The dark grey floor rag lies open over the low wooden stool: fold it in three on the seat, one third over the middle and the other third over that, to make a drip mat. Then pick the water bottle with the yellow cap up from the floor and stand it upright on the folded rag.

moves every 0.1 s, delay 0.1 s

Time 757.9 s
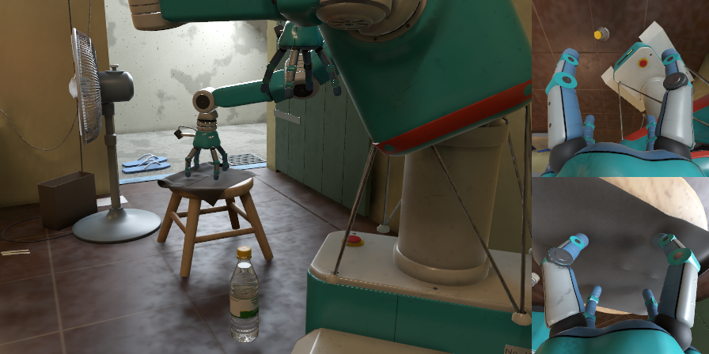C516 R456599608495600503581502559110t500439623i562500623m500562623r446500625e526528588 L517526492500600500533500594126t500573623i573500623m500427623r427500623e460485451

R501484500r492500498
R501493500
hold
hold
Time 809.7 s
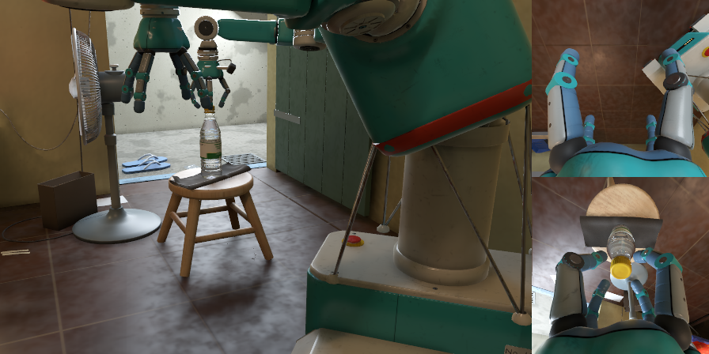C516 R459549611500600500401500484052t500468623i532500623m500533623r468500623e532498608 L460526449499600500533500594126t500573623i573500623m500427623r427500623e458481378

R510475494
R521481487
R531488481
R538490477
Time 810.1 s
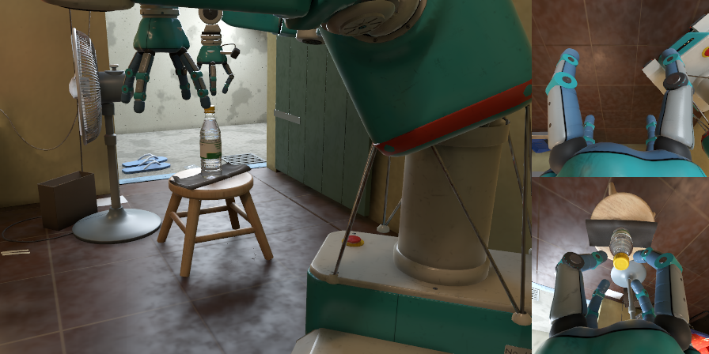C516 R464539608500600501401500483052t500468623i532500623m500533623r468500623e536494611 L460526449499600500533500594126t500573623i573500623m500427623r427500623e458481378

R540491476
R540491475
R538492477
R524494485
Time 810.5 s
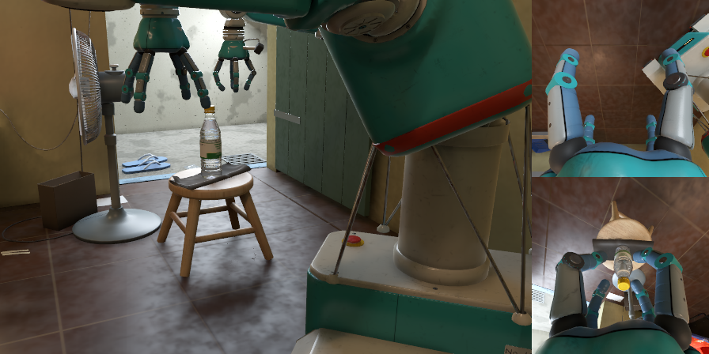C516 R481536597500600501401500484052t500468623i532500623m500533623r468500623e550492617 L460526449499600500533500594126t500573623i573500623m500427623r427500623e458481378

hold
hold
hold
hold
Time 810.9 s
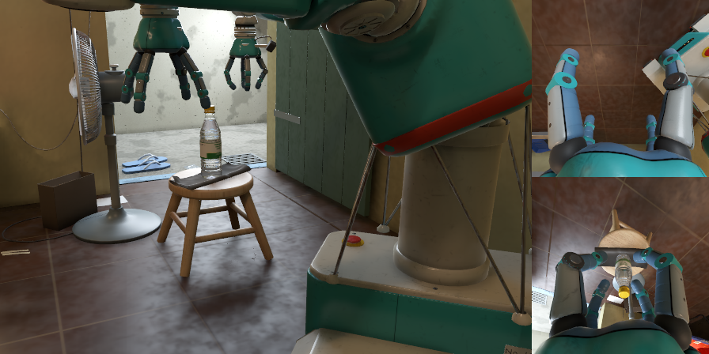C516 R487535594500600500401500484052t500468623i532500623m500533623r468500623e555491618 L460526449499600500533500594126t500573623i573500623m500427623r427500623e458481378

hold
R501499500500500501500
hold
hold
hold
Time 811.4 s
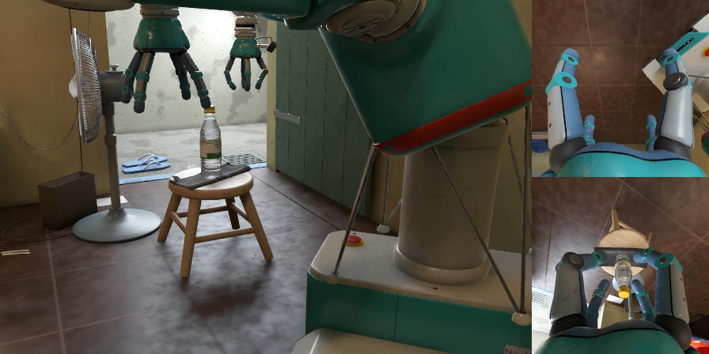C516 R487535594500600500401500484052t500468623i532500623m500533623r468500623e555491619 L460526449499600500533500594126t500573623i573500623m500427623r427500623e458481378

hold
hold
hold
hold
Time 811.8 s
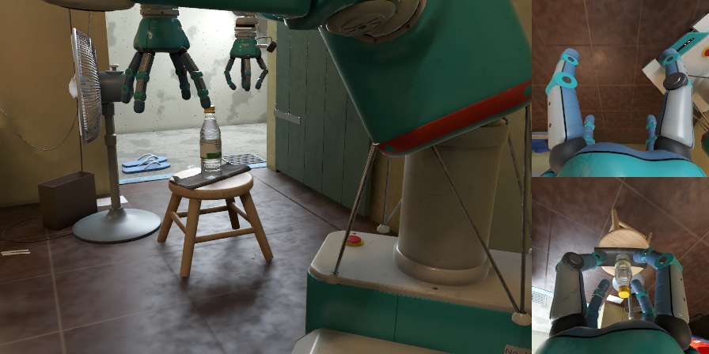C516 R487535594500600500401500484052t500468623i532500623m500533623r468500623e555491619 L460526449499600500533500594126t500573623i573500623m500427623r427500623e458481378

hold
hold
hold
hold
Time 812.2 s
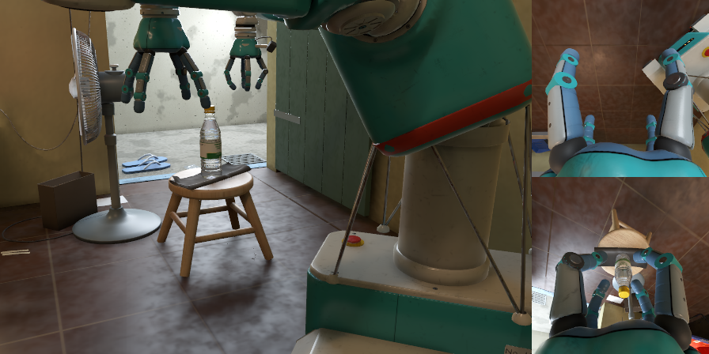C516 R487535594500600500401500484052t500468623i532500623m500533623r468500623e555491619 L460526449499600500533500594126t500573623i573500623m500427623r427500623e458481378

done
